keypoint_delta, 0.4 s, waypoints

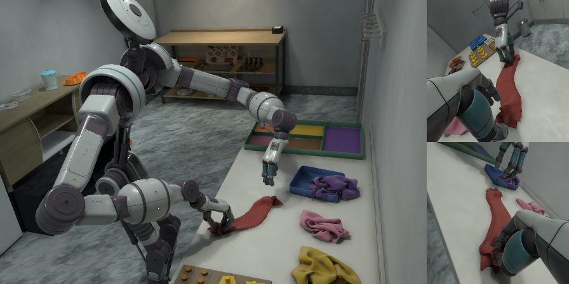R -54 1003 1227, 2 100 1, 96 -2 28, 2, tips 23 52 148, 29 73 152, 6 75 152. L 185 911 1426, 0 100 0, 43 0 90, 55, tips 21 -21 153, 30 -96 155, 6 -96 155. Base. Camera 1024, -3 45 89, 100 7 0

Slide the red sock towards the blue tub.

R504502501504500499496500497t502516494i500485495m501493498 L500500501502500504498500495t500500500i500500500m500500500 B500500500
